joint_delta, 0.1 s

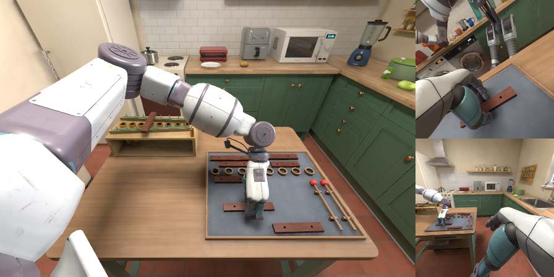R joints 14 58 64 111 117 -102 3, 401 -551 1152, -7 55 -83, 92 36 15, 119, tips 21 -13 152, 30 130 154, 6 130 155. L joints 127 48 -119 109 127 -63 -96, 549 152 826, 0 0 -100, 74 67 0, 31, tips 21 -32 153, 34 -83 155, 10 -84 155. Torso joints 406. Base. Head 40 38. Camera 212 56 1370, 60 51 -61, 65 -76 0

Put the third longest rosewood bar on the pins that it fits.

Rt500500500i500500500m500500500 L499500500500500500499491t501494500i500505500m500506500 B500500500
